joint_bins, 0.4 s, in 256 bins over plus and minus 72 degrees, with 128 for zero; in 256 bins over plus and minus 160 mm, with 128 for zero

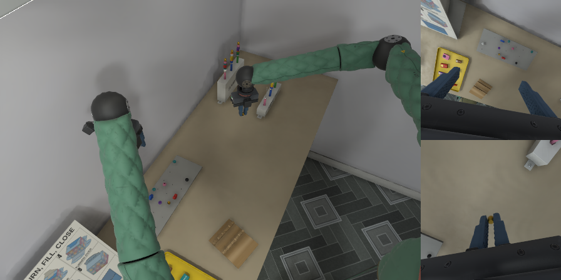R joints 56 78 -74 95 81 -73 -109, 678 -672 152, 0 0 -100, -81 -59 0, 11. L joints 71 0 -51 70 56 -116 55, 888 -150 421, 0 0 -100, 0 -100 0, 110. Torso joints 834. Base. Camera 501 207 1123, 22 -56 -80, -94 -33 -2

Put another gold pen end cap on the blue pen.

125 138 130 124 135 131 116 20 128 128 128 128 128 128 128 255 128 128 128 128
